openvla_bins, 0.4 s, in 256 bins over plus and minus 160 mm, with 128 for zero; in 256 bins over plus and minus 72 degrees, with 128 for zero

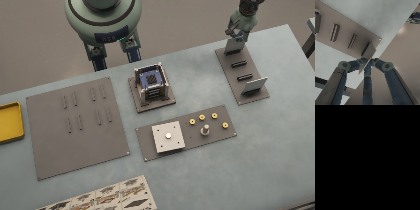R 305 -259 1252, 0 40 91, -26 -88 39, 0, tips 0 -10 146, 5 4 146, -6 4 146. Base. Camera 1136, 0 -41 -91

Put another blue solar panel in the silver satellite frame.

97 135 86 128 144 165 1 128 128 128 128 128 128 128 128 128 128 128 128
